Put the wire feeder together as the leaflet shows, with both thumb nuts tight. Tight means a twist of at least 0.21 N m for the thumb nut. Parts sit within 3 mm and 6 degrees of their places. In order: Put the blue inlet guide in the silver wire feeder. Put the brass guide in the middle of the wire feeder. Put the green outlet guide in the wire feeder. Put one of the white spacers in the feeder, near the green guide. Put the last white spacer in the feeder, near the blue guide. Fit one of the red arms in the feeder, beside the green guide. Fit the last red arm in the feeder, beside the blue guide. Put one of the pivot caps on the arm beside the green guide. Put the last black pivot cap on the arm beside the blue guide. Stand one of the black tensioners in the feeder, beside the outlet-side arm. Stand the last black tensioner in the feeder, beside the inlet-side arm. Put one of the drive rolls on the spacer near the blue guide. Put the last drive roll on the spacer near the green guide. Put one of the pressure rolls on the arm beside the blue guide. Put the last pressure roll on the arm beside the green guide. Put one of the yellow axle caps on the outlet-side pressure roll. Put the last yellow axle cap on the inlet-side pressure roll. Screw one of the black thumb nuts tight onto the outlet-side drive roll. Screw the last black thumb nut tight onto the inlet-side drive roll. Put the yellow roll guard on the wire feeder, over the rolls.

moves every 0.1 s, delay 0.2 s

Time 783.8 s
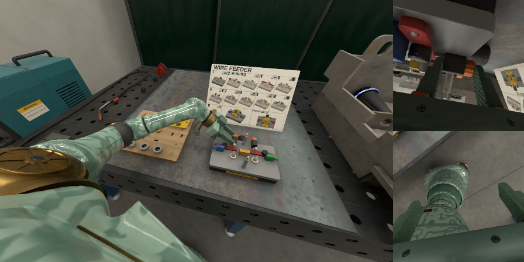C543 R576542255500600499582499443110e619504200 L542605349578560481523501597043e433579330 E535544

L500501499500500501510
L500500499500500501507
hold
L500498499
L499489499
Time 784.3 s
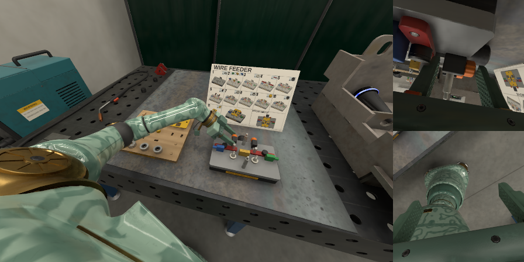C543 R576542255500600499582499443110e619504200 L542605349578560481523501597050e433579330 E535544

L497480500
L488479501503502502500
L475484500506504504503
L460493500509506506500
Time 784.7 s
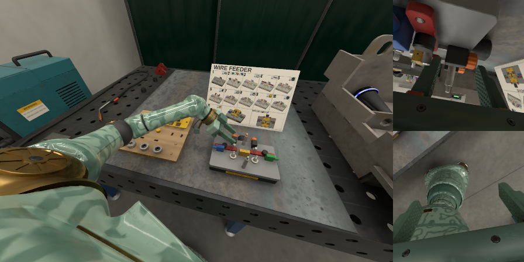C543 R576542255500600499582499443110e619504200 L541601349578560481523501597050e433577331 E535544

L449502501511508507500
L445506501511509508500
L444507501511510509500
L444507500510511510500
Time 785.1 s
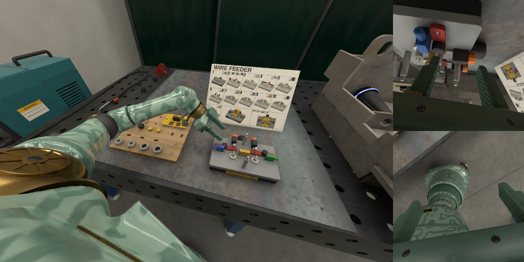C543 R576542255500600499582499443110e619504200 L525598349571569483532491594053e420569330 E535544

L444506500510510510500
L444506501510511509500
L443506501509511509500
L443506501508511510500
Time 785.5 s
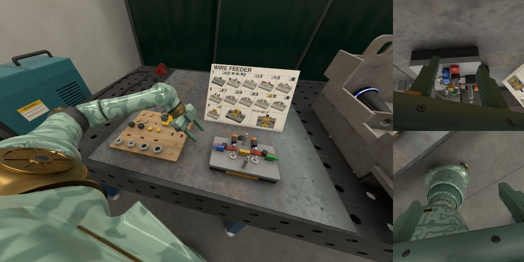C543 R576542255500600499582499443110e619504200 L501600350558580486547481586053e404559325 E535544

L443506501508512510500
L444506501508512510500
L443506501508512510500
L443505501507512511500
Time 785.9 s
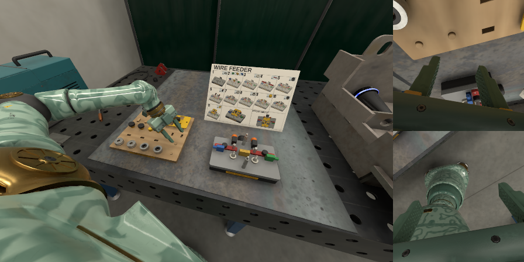C543 R576542255500600499582499443110e619504200 L476603351545589489563477574053e392544317 E535544

L443505500506512511500
L444505501506512510500
L444505501506512510500
L444504501505513511500e495482484
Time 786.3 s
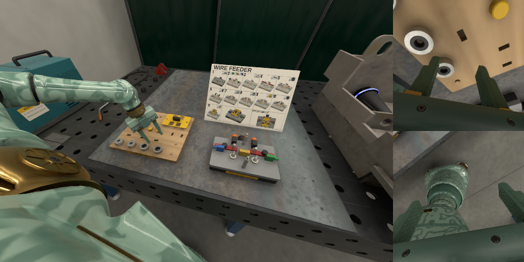C543 R576542255500600499582499443110e619504200 L451606351529596493579480559053e386526309 E535544

L444504501504513511500
L446505501504512511500
L451504501503511510500
L463504501502508507500
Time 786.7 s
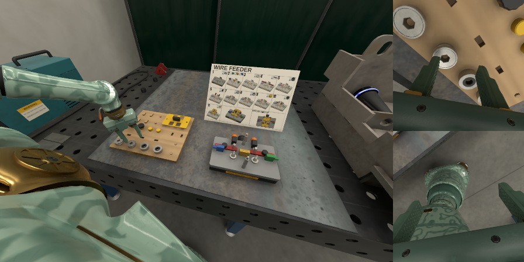C543 R576542255500600499582499443110e619504200 L430608352515599497589488543053e384517302 E535544

L475505500502505505500
L488503500
L497500500500501501500
hold
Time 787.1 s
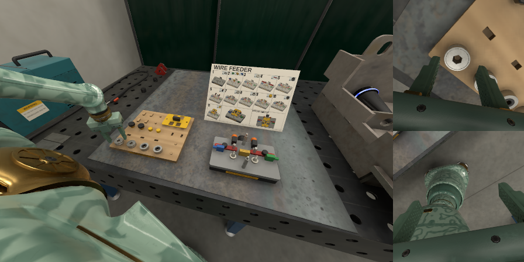C543 R576542255500600499582499443110e619504200 L410610352502600500596498529053e383514298 E535544

hold
L501504502
L503509504
L502512503
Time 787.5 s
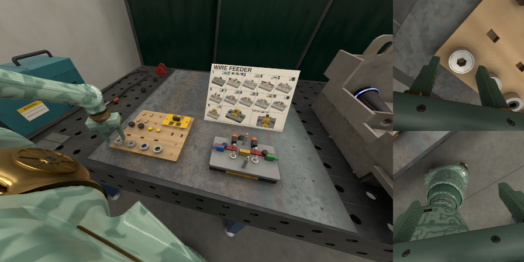C543 R576542255500600499582499443110e619504200 L409610352501600500596499528053e383514298 E535544

L501512501
L500507499
hold
hold
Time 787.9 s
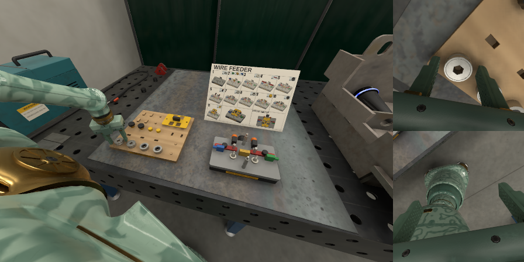C543 R576542255500600499582499443110e619504200 L410615354501600500596499528053e383517301 E535544

L500499500500500501476
hold
L500500500
hold
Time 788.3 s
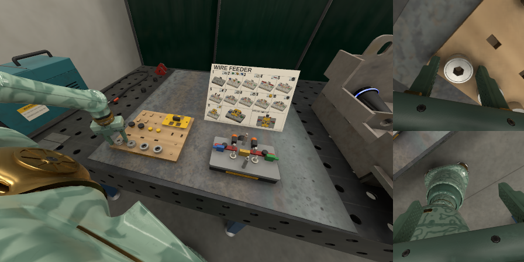C543 R576542255500600499582499443110e619504200 L410616354500600500596500528044e383517301 E535544

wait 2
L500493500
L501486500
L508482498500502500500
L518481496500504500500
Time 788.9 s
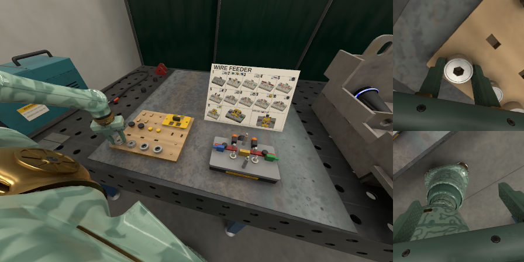C543 R576542255500600499582499443110e619504200 L410615354500600500596500528038e383517301 E535544

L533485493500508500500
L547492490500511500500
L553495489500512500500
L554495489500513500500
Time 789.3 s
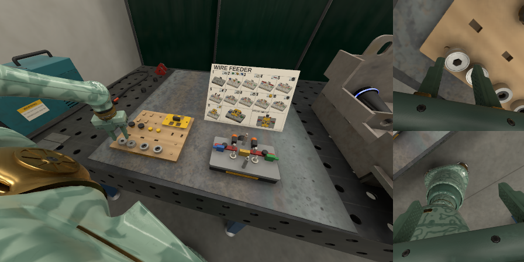C543 R576542255501600499582499443110e619504200 L418607352500600500598500521039e384514300 E535544

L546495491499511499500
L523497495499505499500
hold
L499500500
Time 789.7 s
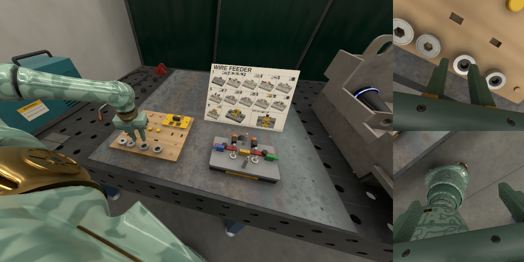C543 R576542255501600499582499443110e619504200 L438605348500600500600500505029e386523308 E535544

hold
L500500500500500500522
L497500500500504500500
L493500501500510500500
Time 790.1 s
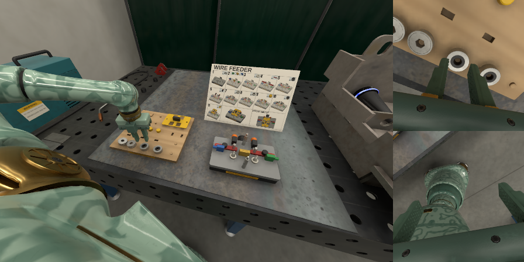C543 R576542255501600499582499443110e619504200 L442605347501600500600500502029e386523308 E535544

L487500502501518500500
L480501503501526501500
L476501505501532501500
L474501505501535501500
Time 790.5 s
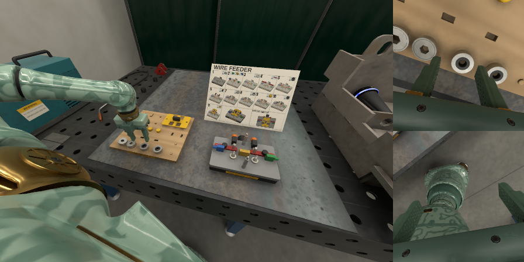C543 R576542255500600499582499443110e619504200 L439605348500600500599500487051e385521307 E535544

L473501505501537501500
L473502505501537501500
L479502504501529501500
L489500502500516501500
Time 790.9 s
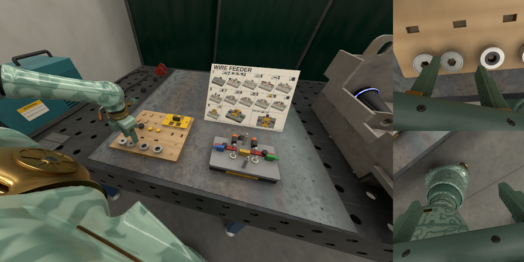C543 R576542255500600499582499443110e619504200 L428606350499600502579502439051e384517302 E535544

L495500501500508501500
L496500500500505501500e496506496
L495500499500505500500e493513493
L496500500500505500500e492517493
